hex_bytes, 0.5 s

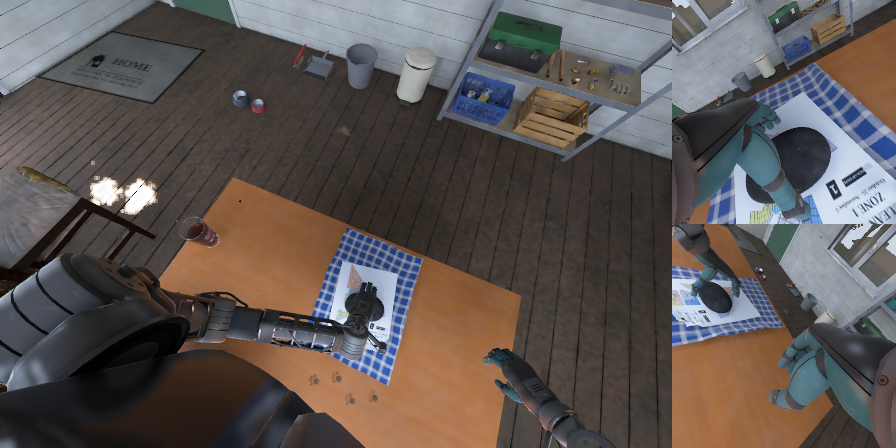R 414 724 -133, 0 100 0, -24 1 97, 36, tips 15 21 124, 21 72 125, 4 72 126, -13 72 122. L 110 882 34, 10 99 -4, -30 -1 -95, 96, tips 16 20 119, 21 -114 119, 4 -114 121, -13 -115 117. Base. Camera 925, 0 93 36, 100 0 0

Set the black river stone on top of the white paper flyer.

800800800800800800A0A800800800800800800800800800800800800880A323AC800800800000800800800800800800800800800800800800800800800
